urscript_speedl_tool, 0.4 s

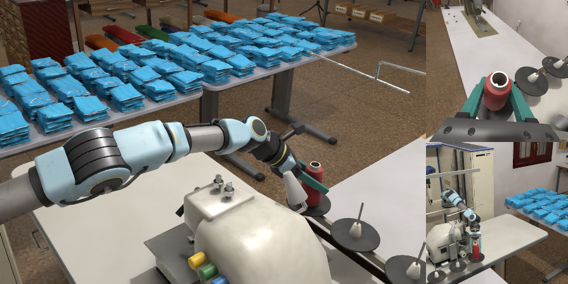R 277 615 839, 78 62 9, 11 0 -99, 47. Camera 766, 1 51 86, 100 -2 0

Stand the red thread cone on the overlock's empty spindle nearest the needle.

speedl(in_tool([-0.002, 0.002, 0.002, 0.00, 0.00, 0.00]), a=5)
rq_move(1)
